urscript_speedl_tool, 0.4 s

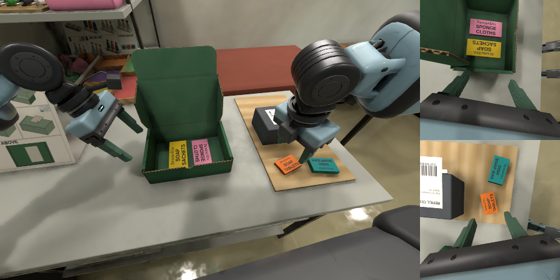R 210 306 244, 23 97 10, 44 -1 -90, 61. L -202 300 261, 42 91 1, 2 0 -100, 86. Base. Head -13 48. Camera 417, 0 75 67, 100 0 0

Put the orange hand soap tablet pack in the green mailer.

speedl(in_tool([0.023, 0.001, 0.099, 0.00, 0.00, 0.00]), a=5) # right
rq_move(112) # right
speedl(in_tool([0.000, 0.000, 0.000, 0.00, 0.00, 0.00]), a=5) # left
rq_move(56) # left
set_base([0.000, 0.000, 0.000])
set_head([0.00, 0.00])
